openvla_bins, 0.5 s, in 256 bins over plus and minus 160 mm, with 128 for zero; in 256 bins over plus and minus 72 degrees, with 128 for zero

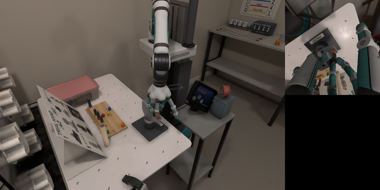R 77 73 851, 1 81 58, -75 39 -53, 15, tips 0 -12 146, 91 -30 145, 11 14 146, -10 14 146, -99 -32 140. Base. Camera 743, -3 -80 -60

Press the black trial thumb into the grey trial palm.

129 138 136 128 128 128 1 128 128 128 128 128 128 128 128 128 128 128 128 128 128 128 128 128 128
